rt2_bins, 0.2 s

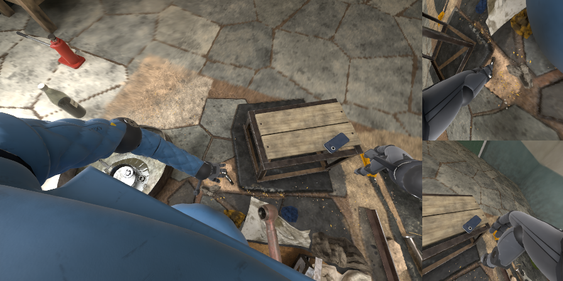R 600 -359 448, 0 0 -100, 91 -42 0, 50, tips 17 13 124, 27 80 125, 6 80 124, -13 41 66. L 427 118 119, 4 51 -86, -41 79 46, 28, tips 58 -103 74, 33 -142 97, 6 -153 102, -22 -144 97. Camera 295 22 964, 32 15 -93, 42 -91 0

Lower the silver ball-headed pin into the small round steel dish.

0 128 128 128 128 128 128 122 128 128 128 128 128 128 128 128 128 128 128 128 136 125 128 137 123 102 181 128 128 128 128 128 128 128 128 128 128 128 128
